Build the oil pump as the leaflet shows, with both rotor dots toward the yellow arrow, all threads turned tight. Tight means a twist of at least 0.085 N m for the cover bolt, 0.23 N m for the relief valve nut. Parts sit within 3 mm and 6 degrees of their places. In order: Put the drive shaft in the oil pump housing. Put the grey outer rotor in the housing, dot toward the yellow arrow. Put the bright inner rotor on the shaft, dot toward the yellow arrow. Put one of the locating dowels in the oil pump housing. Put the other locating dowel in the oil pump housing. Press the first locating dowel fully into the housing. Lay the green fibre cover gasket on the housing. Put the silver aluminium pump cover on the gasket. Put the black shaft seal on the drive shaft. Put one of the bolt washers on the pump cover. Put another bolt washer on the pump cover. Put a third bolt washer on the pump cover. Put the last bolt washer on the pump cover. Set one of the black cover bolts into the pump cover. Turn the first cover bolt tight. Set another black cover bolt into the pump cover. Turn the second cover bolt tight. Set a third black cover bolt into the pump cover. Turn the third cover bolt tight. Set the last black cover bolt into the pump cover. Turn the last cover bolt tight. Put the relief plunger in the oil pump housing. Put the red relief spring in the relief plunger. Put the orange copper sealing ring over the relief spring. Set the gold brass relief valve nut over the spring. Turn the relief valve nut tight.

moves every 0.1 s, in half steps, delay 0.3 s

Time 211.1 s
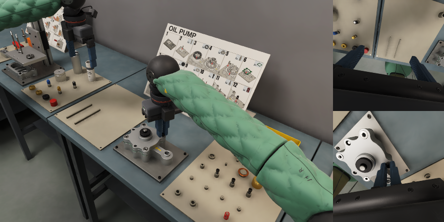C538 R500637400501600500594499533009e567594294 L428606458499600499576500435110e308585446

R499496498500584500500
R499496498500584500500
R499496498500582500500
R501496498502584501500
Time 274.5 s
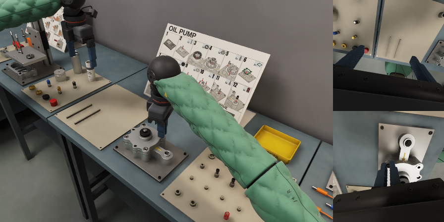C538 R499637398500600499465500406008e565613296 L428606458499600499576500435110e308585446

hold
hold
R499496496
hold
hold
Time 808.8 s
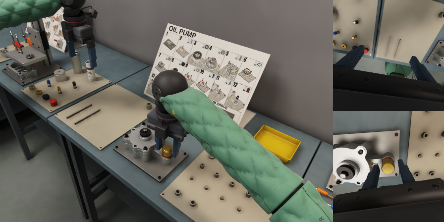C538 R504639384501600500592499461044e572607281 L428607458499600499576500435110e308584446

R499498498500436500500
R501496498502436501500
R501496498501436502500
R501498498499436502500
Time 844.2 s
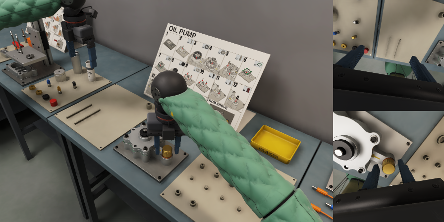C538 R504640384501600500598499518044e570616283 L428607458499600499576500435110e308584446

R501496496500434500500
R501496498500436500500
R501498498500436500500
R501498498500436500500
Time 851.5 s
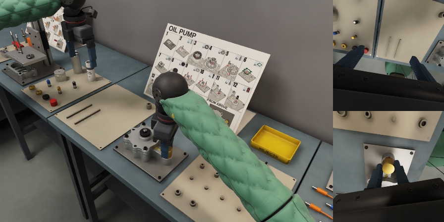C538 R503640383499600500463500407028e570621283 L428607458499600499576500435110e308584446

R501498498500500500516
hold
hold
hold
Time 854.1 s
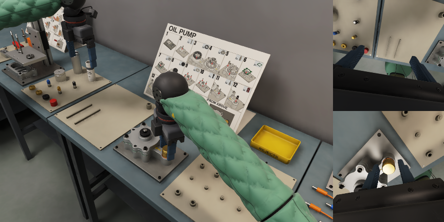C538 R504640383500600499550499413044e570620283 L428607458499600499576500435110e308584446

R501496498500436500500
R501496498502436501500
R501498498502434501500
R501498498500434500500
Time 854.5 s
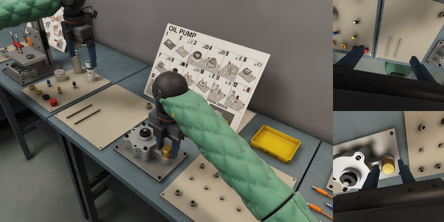C538 R504640384500600499583499444044e570619283 L428607458499600499576500435110e308584446

R501498498500434500500
R499496498500436500500
R499496496500436500500
R501496496500436500500
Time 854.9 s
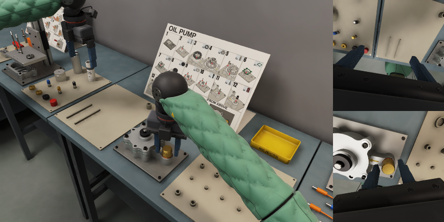C538 R504640384500600499599499488044e570618283 L428607458499600499576500435110e308584446

R501498496500436500500
R501498498500436500500
R501498498500436500500
R501498498500436500500
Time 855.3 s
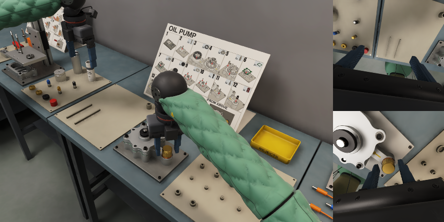C538 R504640384501600499594499534044e570618283 L428607458499600499576500435110e308584446

R499498498500436500500
R499498498499434502500
R501498498499434502500
R501496498502446501500
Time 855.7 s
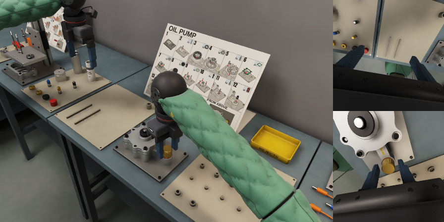C538 R503640385501600499569499572044e570617283 L428607458499600499576500435110e308584446

R501496498502470501500
R499496498500490500500
hold
R501498498
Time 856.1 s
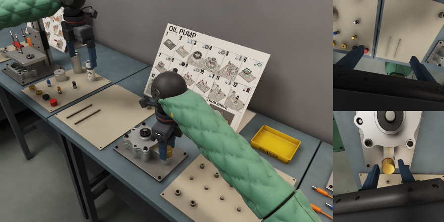C538 R503640385501600500538500592044e570617283 L428607458499600499576500435110e308584446

hold
hold
hold
R499496496500500500497
R499498496500500500497
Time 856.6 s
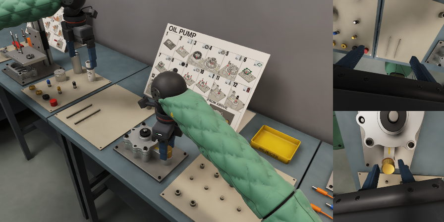C538 R503640385501600500538500592044e570617283 L428607458499600499576500435110e308584446

R501498498
hold
R501496498500500500497
hold
R499496498502500501497
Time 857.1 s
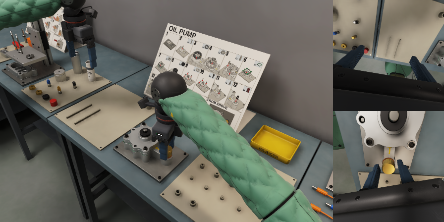C538 R503640385501600500538500592041e570617283 L428607458499600499576500435110e308584446

hold
R501498496500500500497
hold
R501498498500500500497
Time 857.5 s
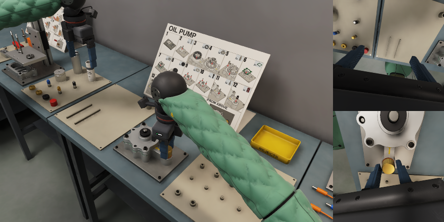C538 R503640385501600500538500592035e570617283 L428607458499600499576500435110e308584446

hold
R499498498500500500497
hold
R499498498500500500497
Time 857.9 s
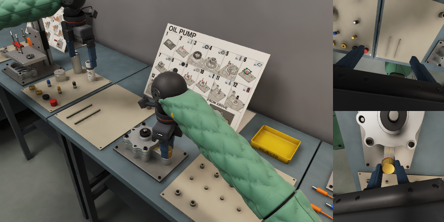C538 R503640385501600500538500592028e570617283 L428607458499600499576500435110e308584446

R501498498500500500497
R501498498500500500497
R501498498500500500497
R501498498500500500497
R501498498500500500497
R501498498500500500497
R501498498500500500497
R501496498500500500497
R501496498500500500497
hold
hold
R499496498500500500497
R499496498500500500497
hold
R499496498500500500497
R501496498500500500497
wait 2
R499496498500512500497
R499498498500544500497
R499498498500570500500
R499498496500582500500
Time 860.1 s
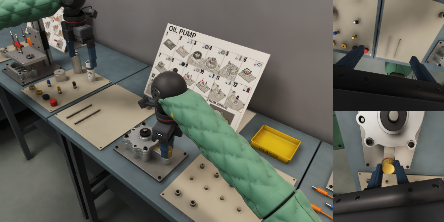C538 R503640385501600500541500591028e570617283 L428607458499600499576500435110e308584446

R499498496500584500500
R499498496500584500500
R501498498500584500500
R501498498501584498500
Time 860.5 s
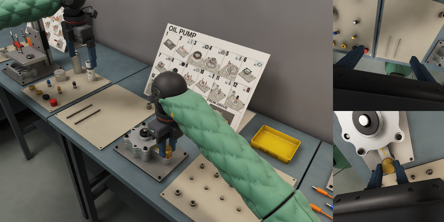C538 R504640385501600499582500557028e570618283 L428607458499600499576500435110e308584446

R501498498501584498500
R501498498500584500500
R501498498500582500500
R501496498500584500500
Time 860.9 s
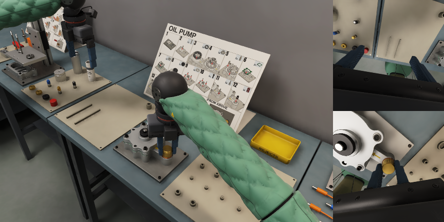C538 R504640384500600499600500501028e570619283 L428607458499600499576500435110e308584446

R501496498501584498500
R501496498501582498500
R499496498501584498500
R499496498500582500500
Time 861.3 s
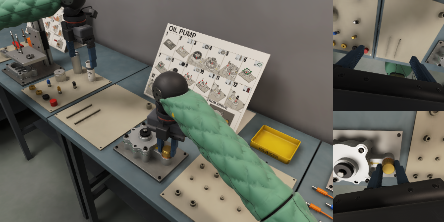C538 R504640384500600499583500445028e570620283 L428607458499600499576500435110e308584446

R499496498500584500500
R499496498500582500500
R499496498500582500500
R499496498500582500497
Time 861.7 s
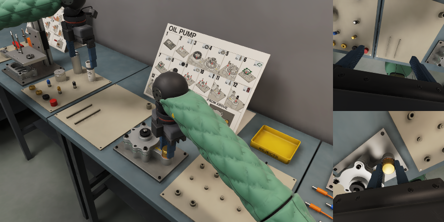C538 R504640383499600499537499407028e569621283 L428607458499600499576500435110e308584446

R501496498500584500497
R501496498500572500497
R501496498500542500497
R501496498500514500497
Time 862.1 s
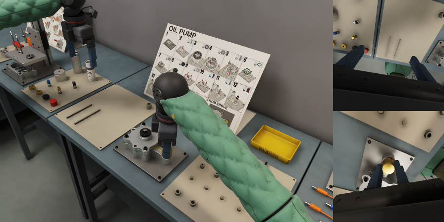C538 R503640383499600500479499402028e569622283 L428607458499600499576500435110e308584446

R501496498500500500497
R501496498500500500497
R501496498500500500497
R501496498500500500497
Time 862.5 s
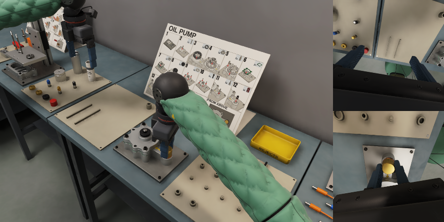C538 R503640383499600500461499408028e569623283 L428607458499600499576500435110e308584446

R501496498500500500497
R501496498500500500497
R501496498500500500497
R501496498500500500516e494516507
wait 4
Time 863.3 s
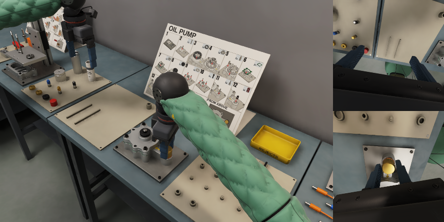C538 R503640383499600500462499408044e569624284 L428607458499600499576500435110e308584446

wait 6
R499498498500500500497
R499498498500500500497
hold
R501496496500500500497
hold
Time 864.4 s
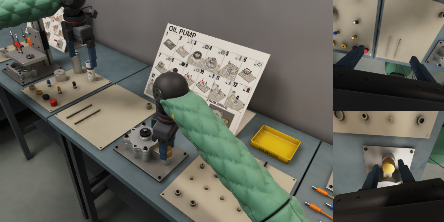C538 R503640383499600499462499408041e569624284 L428607458499600499576500435110e308584446

R501496498502500501497
hold
R501498498500500500497
hold
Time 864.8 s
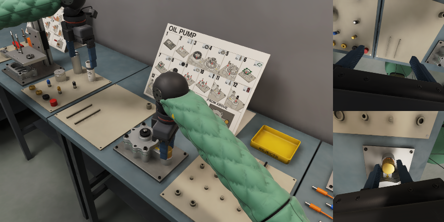C538 R503640383499600500462499408035e569624284 L428607458499600499576500435110e308584446

R499498498500500500497
hold
R501498498501500498497
hold
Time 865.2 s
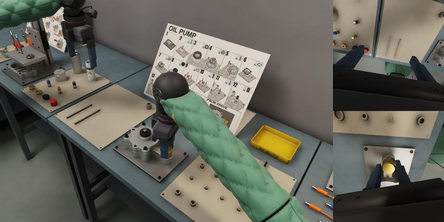C538 R503640383499600500462499408029e569624284 L428607458499600499576500435110e308584446

R501496498500500500497
R501496498500500500497
R501496498500500500497
R501496498500500500497
R501496496502500501497
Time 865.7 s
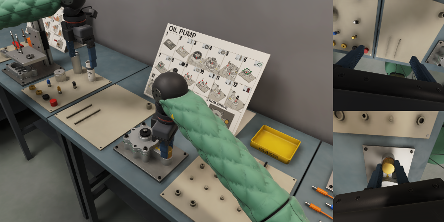C538 R503640383500600499462499408028e569624284 L428607458499600499576500435110e308584446

R501496496502500501497
hold
R499496498
R499496498500500500497
R499496498500500500497
R499496498500500500497
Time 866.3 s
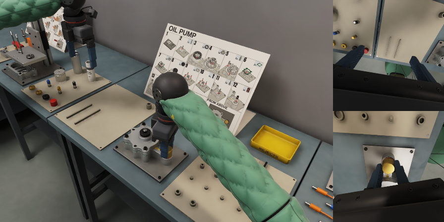C538 R503640383499600500461500408028e569624284 L428607458499600499576500435110e308584446

R501496498500500500497
R501496498500500500497
R501496498500500500497
R501496498500500500497
R499496498500500500497
R499496498500500500497
hold
hold
R501498498500500500516
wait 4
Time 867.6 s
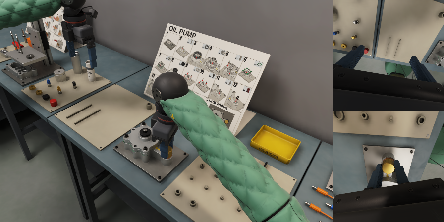C538 R503640383499600500461500408043e569624284 L428607458499600499576500435110e308584446

hold
R499496496
hold
hold
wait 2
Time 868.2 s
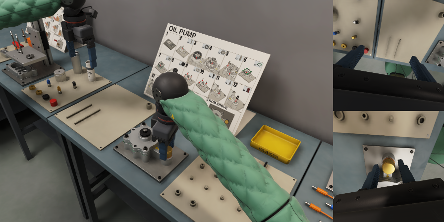C538 R503640383499600500461500408044e569624284 L428607458499600499576500435110e308584446

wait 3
R501498498500490500500
R501498498500466500500
R501498498502446501500
R501496498502438501500
R499496498502436501500
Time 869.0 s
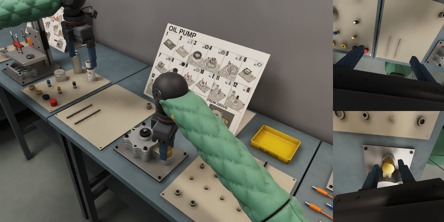C538 R503640383499600500471499404044e569624284 L428607458499600499576500435110e308584446

R499496498501434498500
R499498498501434498500
R501498498500436500500
R501498498500436500500
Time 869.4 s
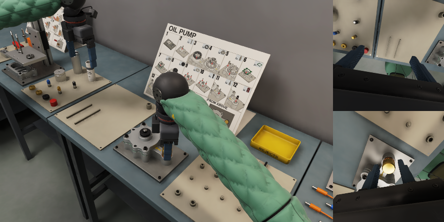C538 R503640383499600500517500401044e569623283 L428607458499600499576500435110e308584446

R501498496502436501500
R499496496502436501500
R501496496500436500500
R501496498500436500500
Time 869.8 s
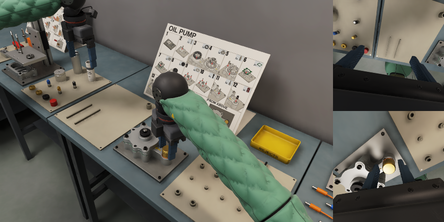C538 R504640384500600500559500419044e569622283 L428607458499600499576500435110e308584446

R501498498502436501500
R499498498502434501500
R499498498500436500500
R499496498500436500500
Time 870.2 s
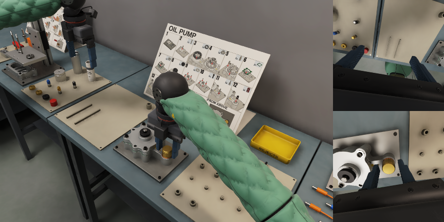C538 R504640384499600500589501454044e569621283 L428607458499600499576500435110e308584446

R501496498502436501500
R501498498502436501500
R501498498502436501500
R501498498500434500500
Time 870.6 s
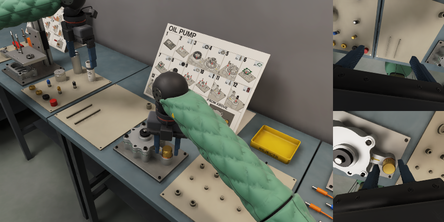C538 R504640384499600500600501500044e570620283 L428607458499600499576500435110e308584446

R501498496501434498500
R499498496501436498500
R499496498502436501500
R499496498502436501500
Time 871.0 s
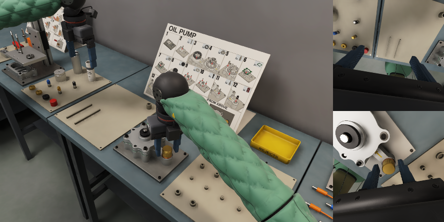C538 R504640385499600500590501544044e570620283 L428607458499600499576500435110e308584446

R501496498502436501500
R501498496500436500500
R501498496500444500500
R501498498500468500500
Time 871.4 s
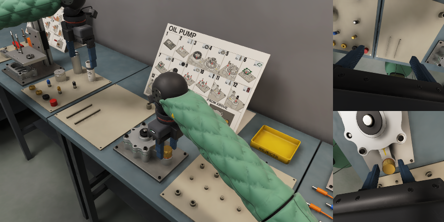C538 R503640385499600501561500579044e570619283 L428607458499600499576500435110e308584446

hold
hold
R501496498
hold
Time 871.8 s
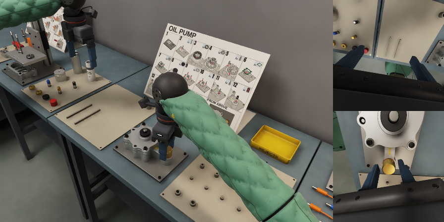C538 R503640385499600500538500592044e570619283 L428607458499600499576500435110e308584446

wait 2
R501498498500500500497
R501498498500500500497
hold
R499496496500500500497
R499496496500500500497
R501496498502500501497
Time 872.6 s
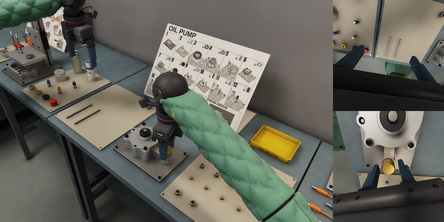C538 R503640385499600500539500592041e570619283 L428607458499600499576500435110e308584446

R501498498502500501497
R501498498500500500497
R499498498500500500497
R499498498500500500497
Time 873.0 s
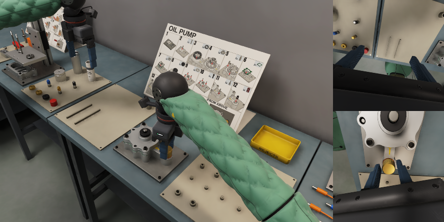C538 R503640385499600501539500592035e570619282 L428607458499600499576500435110e308584446

R501498498500500500497
R501496498500500500497
R501496498500500500497
hold
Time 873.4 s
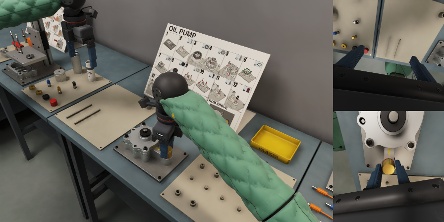C538 R503640385499600500539500592029e570619283 L428607458499600499576500435110e308584446

R501496498500500500497
R501496496500500500497
R501496496500500500497
R501496498500500500497
R501496498500500500497
R501496498500500500497
R501496498500500500497
R501496498500500500497
R501496498500500500497
R501496496500500500497
R501496496500500500497
hold
R499496498500500500497
R499496498500500500497
hold
R499496498500500500497
R499496498500500500497
hold
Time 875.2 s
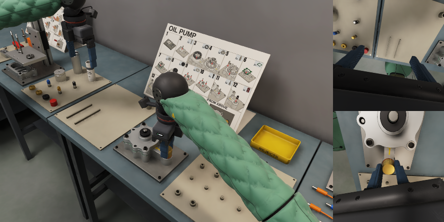C538 R503640385499600500539500592028e570619283 L428607458499600499576500435110e308584446

hold
R499496498500504500500
R501496498500516500500
R501496496500528500500
R501496496500532500500
R501496496500534500500
R501496498500534500500
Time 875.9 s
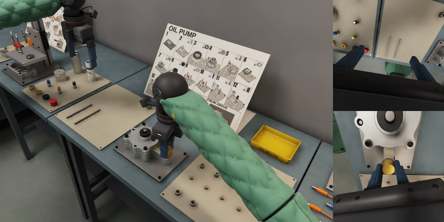C538 R503640385499600500548500588028e570619283 L428607458499600499576500435110e308584446

R501496498500534500500
R499496498500532500500
R499496498500532500500
R499498498500534500497
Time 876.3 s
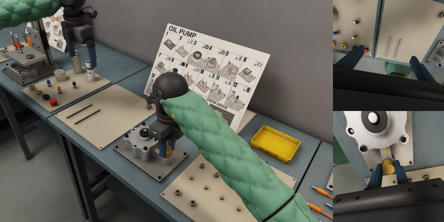C538 R503640385499600501567500574028e570619283 L428607458499600499576500435110e308584446

R501498498500534500497
R501498496498532499500
R501498496499530502500
R499498498500522500500
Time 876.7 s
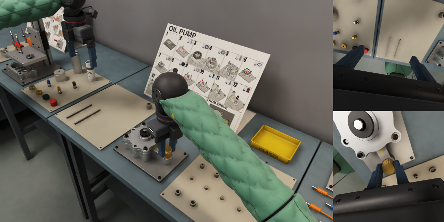C538 R503640385499600501582500557028e570620283 L428607458499600499576500435110e308584446

R499498498500516500500
R499496498500512500500
R499496498499512502500
R501496496500512500500
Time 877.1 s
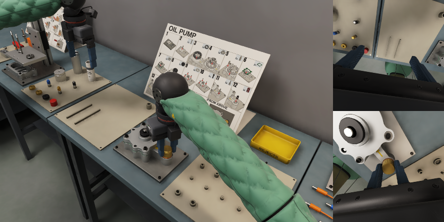C538 R504640385500600501590500543029e570620283 L428607458499600499576500435110e308584446

R501496496500512500500
R501498496500510500500
R501498498499510502500
R501498498499514502500
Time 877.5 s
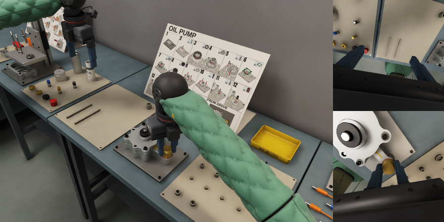C538 R504640385500600501593500536029e570620283 L428607458499600499576500435110e308584446

R500498500500524500500
R499496498500530500500
R499496498500528500500
R499496498500516500500
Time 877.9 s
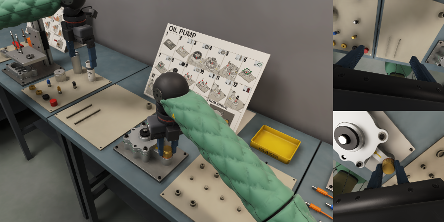C538 R504640385499600501597501525029e570620283 L428607458499600499576500435110e308584446

hold
hold
R499496498500502500500
R499496496499526502500
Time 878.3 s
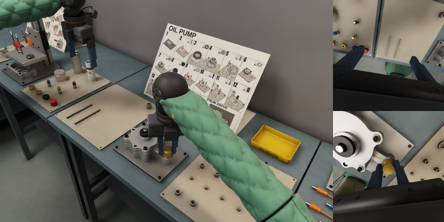C538 R504640385500600501599500513028e570621283 L428607458499600499576500435110e308584446

R499496496499556502497
R499498498500574500500
R501498498500580500500
R501498498499580502500
